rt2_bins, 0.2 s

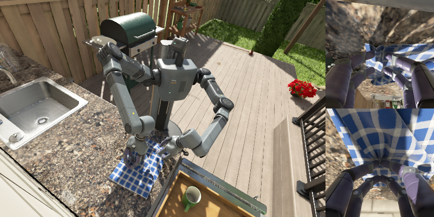R 613 -413 32, 25 -28 -93, 70 72 -2, 0, tips 22 -8 176, 22 10 176, -22 6 177, -22 -6 177. L 567 -221 29, -32 -35 -88, 75 -66 -1, 23, tips 22 21 175, 22 -21 176, -22 -21 176, -22 20 176. Camera 1010 -460 864, -66 28 -69, 26 96 14

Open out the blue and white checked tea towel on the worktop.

0 128 128 128 128 128 128 255 128 128 128 128 128 128 128 128 128 128 128 128 129 127 128 128 128 128 232 128 126 128 128 130 127 128 130 128 128 126 128
